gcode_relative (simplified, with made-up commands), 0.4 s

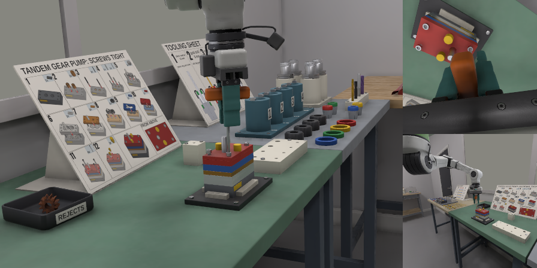R 649 -187 996, 0 0 -100, -27 96 0, 21. Base. Camera 612 724 1169, 10 -97 -21, -99 -8 -6

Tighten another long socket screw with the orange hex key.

G91 G1 X1.0 Y3.6 Z-0.1 A-0.2 B0.0 C-50.8 S0.0
